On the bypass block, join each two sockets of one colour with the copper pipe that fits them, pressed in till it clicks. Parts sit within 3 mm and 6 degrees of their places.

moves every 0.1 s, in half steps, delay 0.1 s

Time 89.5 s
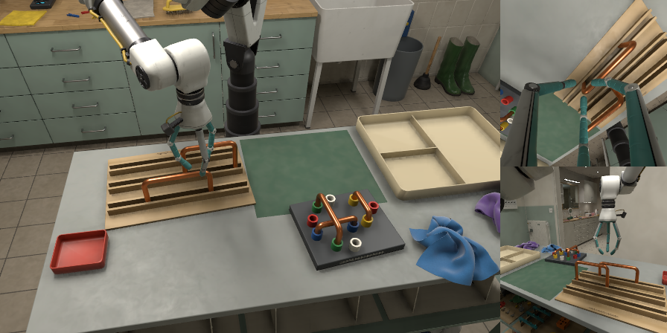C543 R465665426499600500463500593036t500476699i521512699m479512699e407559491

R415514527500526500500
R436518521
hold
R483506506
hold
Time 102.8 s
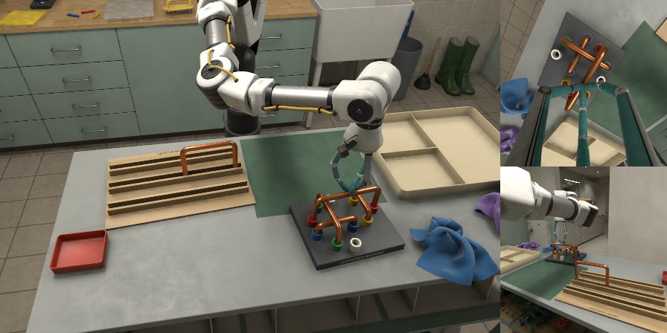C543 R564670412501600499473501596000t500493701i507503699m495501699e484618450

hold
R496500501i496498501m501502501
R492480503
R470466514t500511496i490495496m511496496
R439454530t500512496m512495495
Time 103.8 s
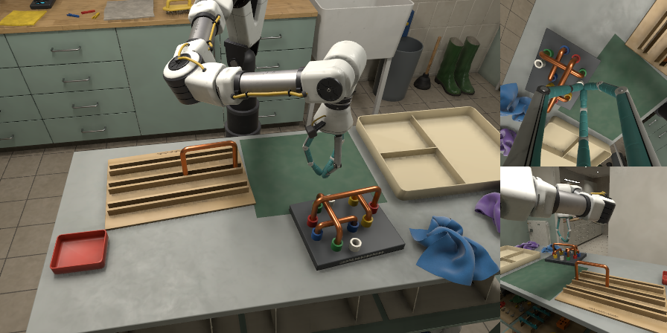C543 R543662421500600499474501597006t500490700i508504699m492505700e459612450

R368488568t500498500i502501500m498501500
R367490566t500493500i507504500m494504500
R369486564t500498500i502501500m498501500
R369486562t500494500i506503500m494503500e375352579
R367486562502502500500t500491500i508505500m492505500e385364592
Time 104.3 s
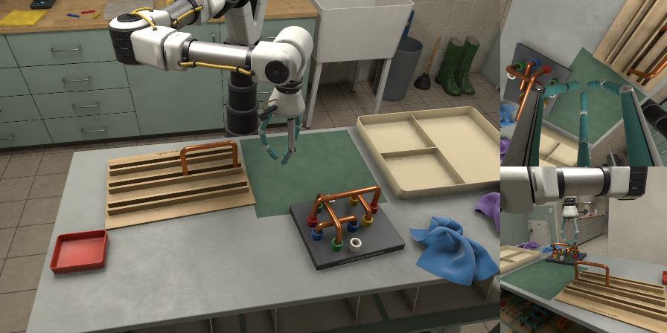C543 R520661432499600499475501597017t500485700i513507699m487508700e436594457

R367486564
R367486564
R367486566502502500500
R368490568
R368496568
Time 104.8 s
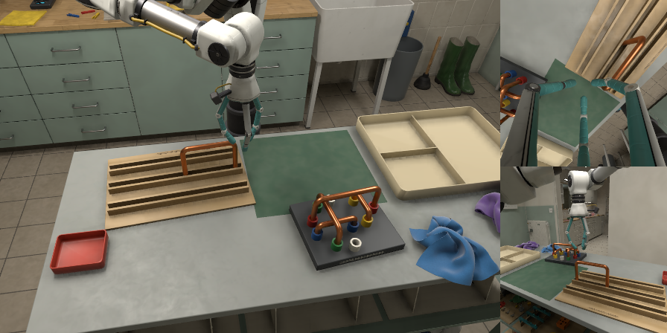C543 R494659443499600499476501597036t500476700i521512700m479512700e415569477

R371502565502502500500e422464625
R392514555e437482603
R417522541e454496577
R451520525
R476512513
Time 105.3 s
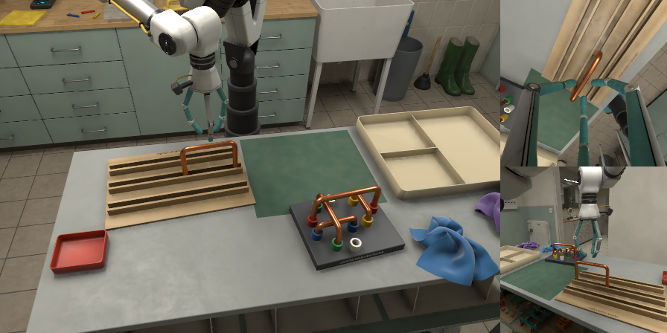C543 R472661454500600500476500597036t500476700i521512700m479512700e399561502

hold
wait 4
R502498502
R504500499
hold
hold
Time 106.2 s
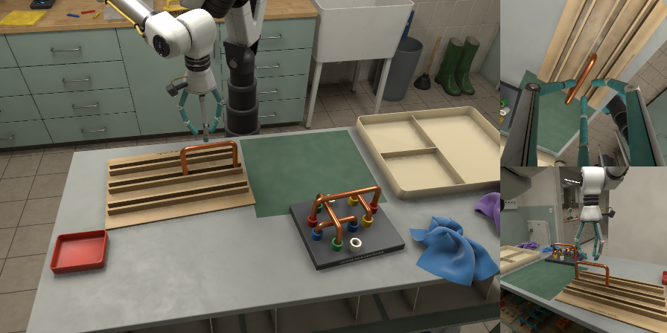C543 R470662455499600500476500597036t500476700i521512700m479512700e399561502

hold
hold
R508516503
R515534504500500502500
R515546504
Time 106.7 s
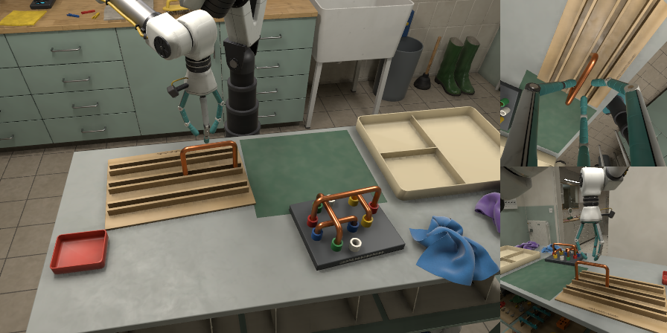C543 R471663455499600500476500597036t500476700i521512700m479512700e399561502

R511546505
R506538503
R503530504500500500500
R503520504
hold
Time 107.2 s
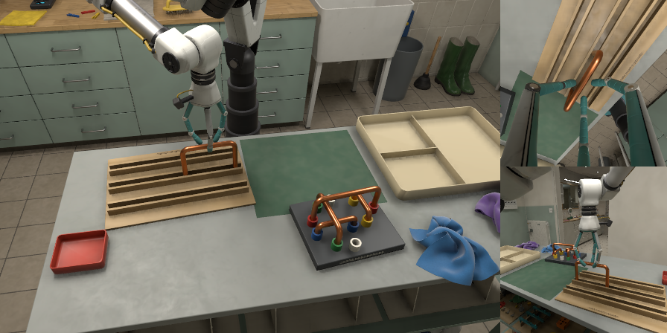C543 R473672455499600500477499597036t500476700i521512700m479512700e401563496

hold
R500498502t500504500i498498500m503498500
Rt500506500i496497500m505497500
Rt500506500i496498500
Rt500506500i495498500m505497500
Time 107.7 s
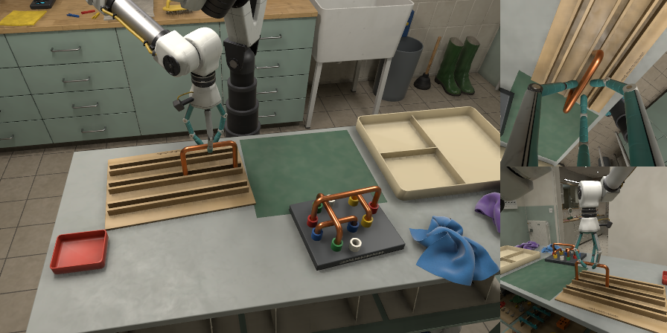C543 R472672455499600500476499597026t500482700i518510699m484510700e401563496

Rt500506500i496498500m504497500
Rt500506500i496497500m505497500
Rt500500499i496497500m505497500
R502492502i495497499m506496499
R502482502t500500499i495496499m506496499
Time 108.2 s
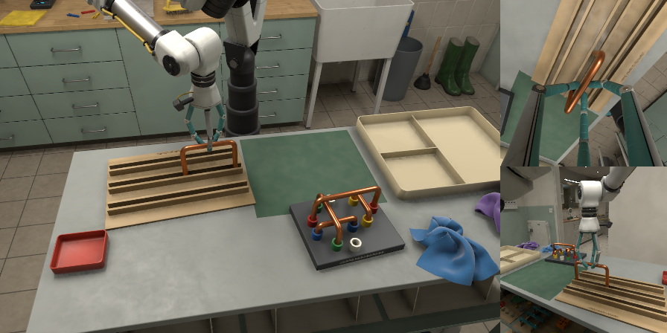C543 R472672455499600500476499597016t500484700i512508700m489507700e401563496

R503466504t500501500i495497500m506496499
R503454506t500501500i496497500e492498515
R503444506i495497500m505496500
R501442506i494496499m505496499
R501454504i494496499
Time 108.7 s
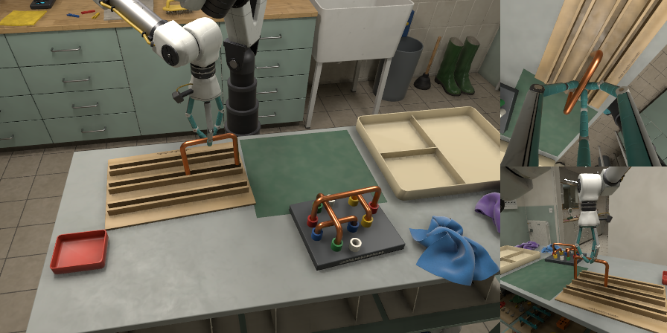C543 R473664455499600500476500597010t500482700i507505700m494504701e400562499

Rt500505498i496497498m505496497
Rt500510497i491494496m510493495
hold
hold
R517482492500490500500
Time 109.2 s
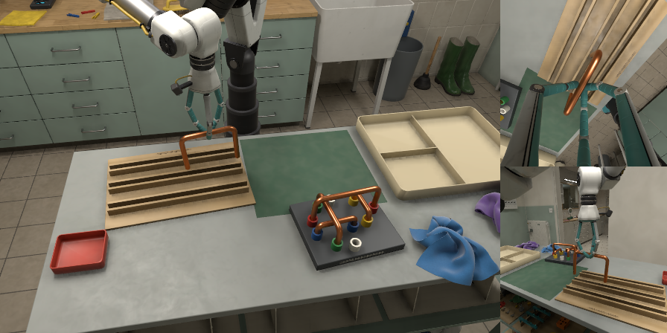C543 R473661455499600500476499597007t500483700i505504700m496504700e400561501

R534468481500478500500
R558458466498466498500
R577458454498458498500
R588462446498454498500
R595468443498450500500e556544402
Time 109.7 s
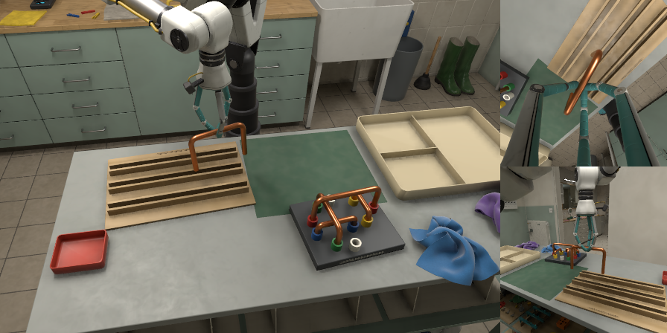C543 R483655449499600499457500590007t500483700i505504700m496504700e405563491

R601472442498450500500e563552399
R606476444496450499500e570560400
R608476445496450499500
R608478447496450499500
R604478448496450501500
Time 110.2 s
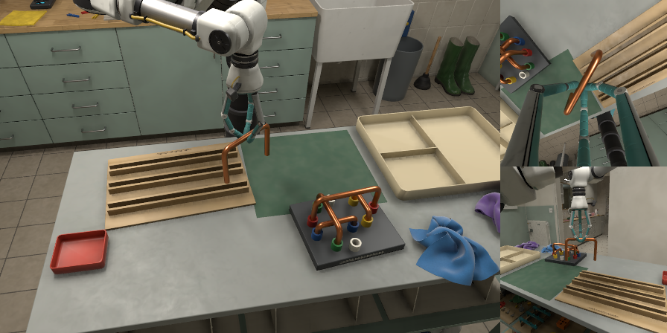C543 R503650437500600498429501571007t500483700i505504700m496504700e418575471

R602478446496450501500
R600478447496450499500
R598480447496450499500
R598480449496450499500
R600480448494452501500
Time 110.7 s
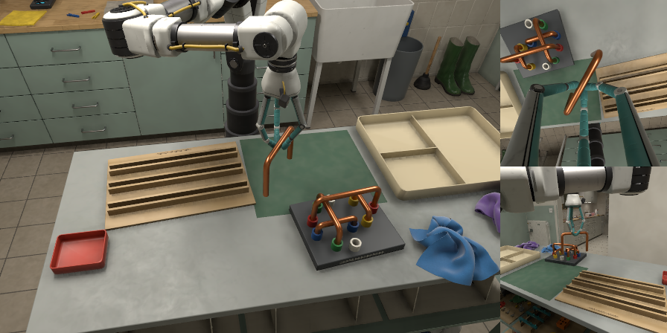C543 R520647427501600496411503546006t500483700i505504700m496504700e433590458

R600480448494452501500e636602458
R600480448494452503500e629564469
R598484449494450503500e620526476
R600492448494450503500e611498481
R598504447494450501500e601490487
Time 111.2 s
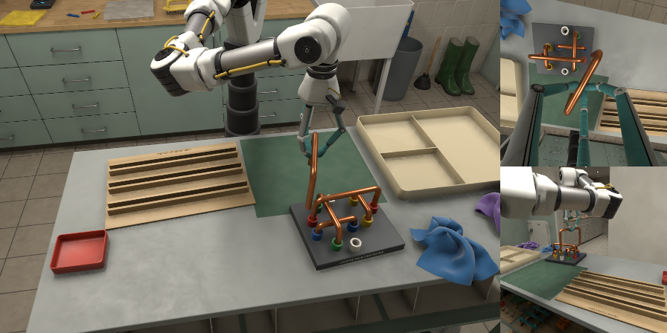C543 R539645416502600495401503515006t500483700i505504700m496504700e459608450

R596516447494450501500i492495496
R585540453494452501500
R572562462494456501500
R549578475494468501500
R530576486
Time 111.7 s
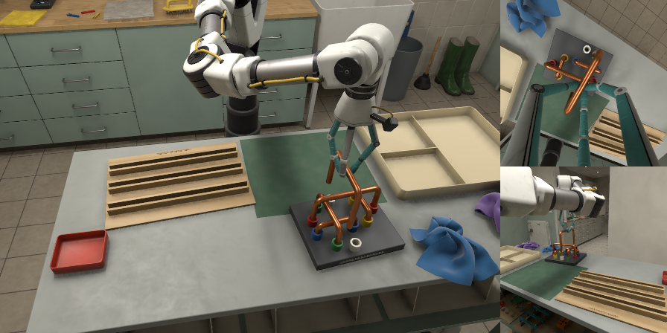C543 R558653406502600493402501481006t500483700i505504699m496504700e479609448

R514556496
hold
hold
hold
hold
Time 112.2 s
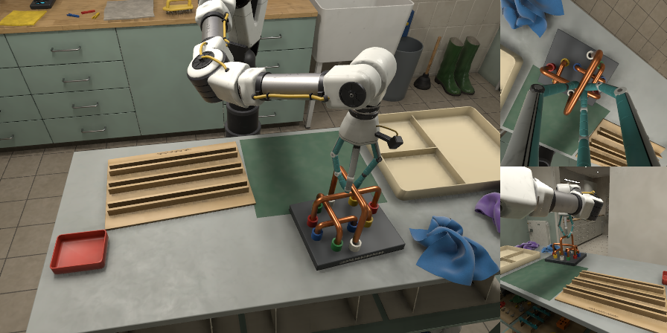C543 R559661405503600492403501477006t500483700i505504699m496504700e479611448

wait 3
R497494504
hold
R497494506
hold
hold
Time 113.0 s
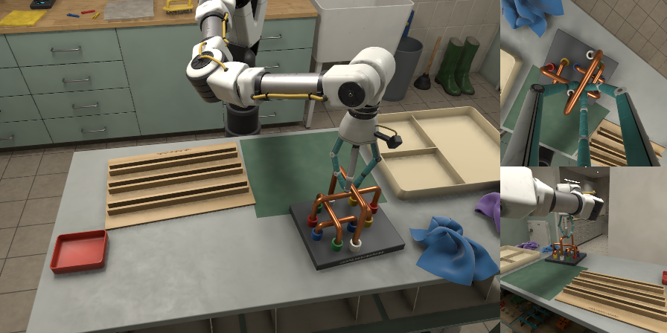C543 R559661405503600492403501477006t500483700i505504699m496504700e479611448

hold
hold
R501502504502498498500
R504508503503496496500
R503512504
R503510504
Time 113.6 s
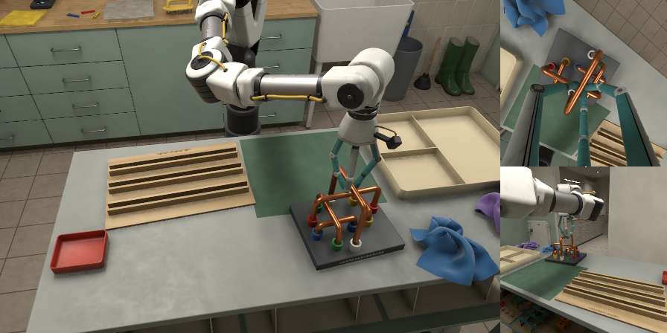C543 R560662405504600493403503476006t500483700i505504699m496504700e479612448

R501508504
R498506502
R498508502
R498512500
R498514502
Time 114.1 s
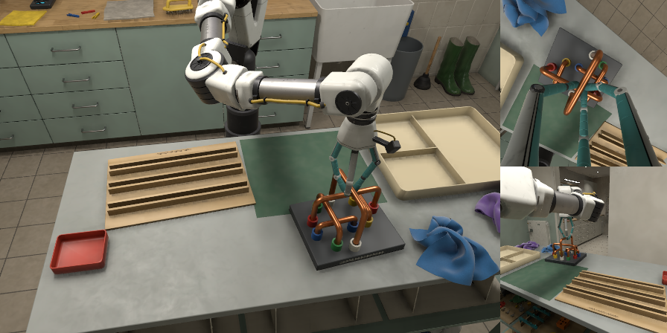C543 R560664405505600494403503476006t500483700i505504699m496504700e478613448

R498516502
R501516504
R501516504
R501512506
hold
